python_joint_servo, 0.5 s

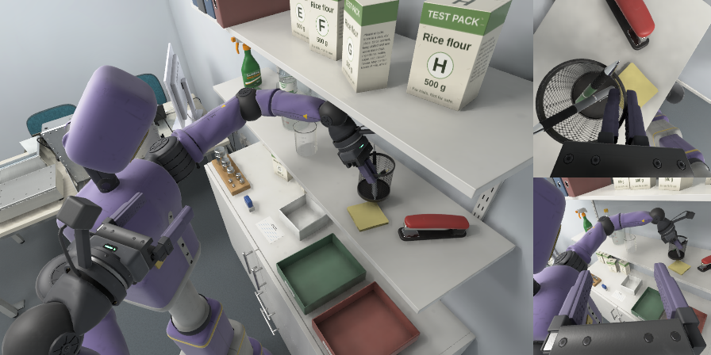R joints 67 37 6 125 -60 79 12, 215 -84 802, 8 99 -7, 100 -9 -4, 68. L joints 109 60 -106 79 -80 56 -2, 480 283 558, 56 -20 -81, -33 -94 0, 7. Torso joints 717. Camera 471 -294 1105, -30 66 -69, 95 30 -13
right.servo_j([1.165, 0.647, 0.112, 2.180, -1.041, 1.378, 0.212])
right.gripper.move(0.068)
left.servo_j([1.908, 1.053, -1.848, 1.375, -1.390, 0.983, -0.041])
left.gripper.move(0.007)
torso.move(0.717)

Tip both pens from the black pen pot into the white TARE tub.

right.servo_j([1.163, 0.645, 0.109, 2.175, -1.044, 1.380, 0.205])
left.servo_j([2.033, 1.000, -1.927, 1.991, -1.878, 1.162, 1.078])
left.gripper.move(0.000)
